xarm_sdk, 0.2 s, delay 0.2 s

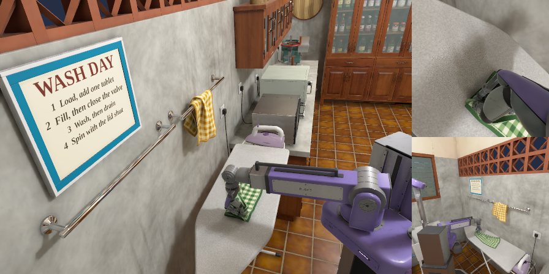R 372 -357 911, -46 47 -76, 53 -54 -65, 0, tips 17 36 120, 23 45 118, 5 41 120, -8 29 64, -17 31 57. Camera 845 493 1879, -32 -82 -48, -91 41 -9
arm.set_servo_cartesian([372.3, -357.4, 910.9, -139.3, -0.2, 44.5])
arm.set_gripper_position(0)
arm.move_thumb(16.8, 36.3, 120.3)
arm.move_index(22.8, 45.2, 117.9)
arm.move_middle(5.4, 41.4, 120.0)
arm.move_ring(-7.7, 28.7, 64.5)
arm.move_little(-16.6, 31.4, 56.6)

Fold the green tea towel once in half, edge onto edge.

arm.set_servo_cartesian([377.6, -363.0, 926.5, -141.6, -0.2, 44.5])
arm.move_thumb(22.8, 76.6, 93.4)
arm.move_index(15.8, 28.7, 107.6)
arm.move_middle(2.4, 25.0, 107.9)
arm.move_ring(-8.6, 29.2, 63.3)
arm.move_little(-15.8, 30.9, 58.3)
